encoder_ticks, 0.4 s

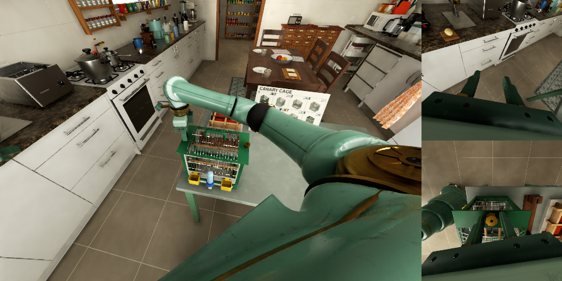R joints 67 27 -61 79 109 -127 -150, 530 -182 259, -1 -1 -100, 86 -51 0, 34. L joints 85 60 -87 101 55 -57 -104, 628 331 375, 82 0 -57, 0 -100 1, 50. Torso joints 438. Base. Head -33 47. Camera 103 -42 694, 57 -36 -74, -54 -84 0
2812,2353,1359,2951,3286,603,341,34,3009,2730,1062,3195,2672,1394,860,50,438,0,0,2048,1678,2587

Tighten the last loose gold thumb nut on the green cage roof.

2812,2352,1358,2951,3286,603,342,14,3009,2730,1062,3195,2672,1394,860,50,438,0,0,2048,1678,2587
